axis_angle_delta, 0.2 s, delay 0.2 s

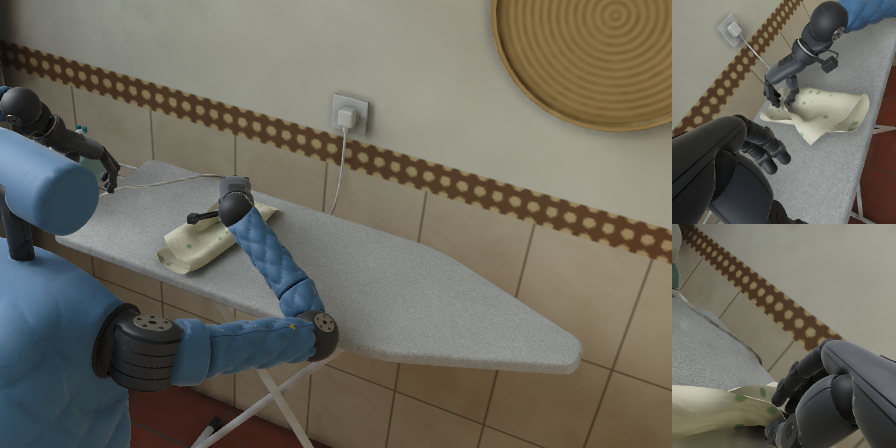R 668 -74 917, 43 24 -87, 75 43 50, 15, tips 17 30 124, 25 61 125, 6 63 125, -14 61 121. L 451 123 1022, 0 0 -100, -81 59 0, 60, tips 17 -9 123, 27 -85 124, 6 -85 124, -16 -85 121. Camera -645 -861 1930, 77 31 -56, 42 -91 7

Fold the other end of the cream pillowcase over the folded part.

right position: -0.4 -0.2 -0.1; gripper: 0.0; thumb: 0.0 0.6 0.0; index: -0.1 -0.9 0.0; middle: 0.0 -0.9 0.0; ring: 0.0 -0.8 0.0
left position: 0.0 0.0 0.0; gripper: 6.0; thumb: 0.0 0.0 0.0; index: 0.0 0.0 0.0; middle: 0.0 0.0 0.0; ring: 0.0 0.0 0.0
